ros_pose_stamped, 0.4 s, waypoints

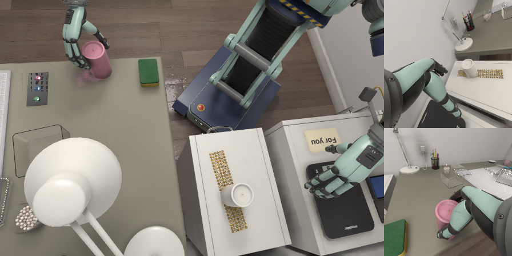R 625 -382 90, -4 50 -87, 100 9 0, 77, tips 15 1 124, 21 92 125, 4 93 125, -13 96 122. L 555 315 215, 0 0 -100, -100 0 0, 96, tips 15 12 123, 21 -106 124, 4 -106 125, -13 -107 122. Camera 849 45 718, -33 -7 -94, -58 80 14
right_pose: {position: {x: 0.6245, y: -0.3816, z: 0.0903}, orientation: {x: -0.652, y: -0.712, z: -0.175, w: 0.191}}
right_gripper: {position: 0.0766}
right_thumb: {thumb_x: 0.0148, thumb_y: 0.0013, thumb_z: 0.1244}
right_index: {index_x: 0.0208, index_y: 0.0924, index_z: 0.1255}
right_middle: {middle_x: 0.0041, middle_y: 0.0933, middle_z: 0.1252}
right_ring: {ring_x: -0.0125, ring_y: 0.0956, ring_z: 0.1217}
left_pose: {position: {x: 0.5546, y: 0.3146, z: 0.2151}, orientation: {x: -0.707, y: 0.707, z: 0.002, w: 0.000}}
left_gripper: {position: 0.0960}
left_thumb: {thumb_x: 0.0150, thumb_y: 0.0120, thumb_z: 0.1231}
left_index: {index_x: 0.0211, index_y: -0.1056, index_z: 0.1242}
left_middle: {middle_x: 0.0040, middle_y: -0.1062, middle_z: 0.1253}
left_ring: {ring_x: -0.0126, ring_y: -0.1069, ring_z: 0.1215}

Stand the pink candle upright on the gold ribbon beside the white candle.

right_gripper: {position: 0.0599}
right_thumb: {thumb_x: 0.0148, thumb_y: 0.0096, thumb_z: 0.1244}
right_index: {index_x: 0.0208, index_y: 0.0832, index_z: 0.1255}
right_middle: {middle_x: 0.0041, middle_y: 0.0836, middle_z: 0.1252}
right_ring: {ring_x: -0.0125, ring_y: 0.0859, ring_z: 0.1217}
left_pose: {position: {x: 0.5546, y: 0.3147, z: 0.2151}, orientation: {x: -0.707, y: 0.707, z: 0.001, w: 0.000}}
